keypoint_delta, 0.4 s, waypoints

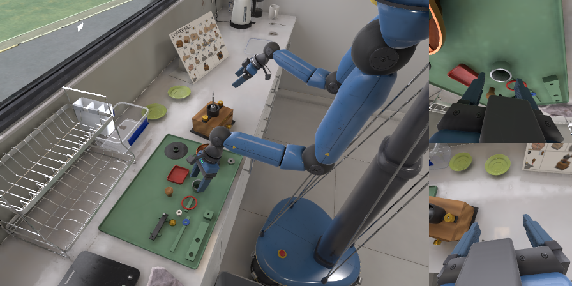R 120 735 1171, -64 75 13, 20 0 98, 94. L -58 839 612, -37 91 -17, 40 -1 -91, 65. Base. Camera 1737, 1 71 70, 100 -1 0

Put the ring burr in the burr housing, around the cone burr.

R500500500 L499512501498500508504499493
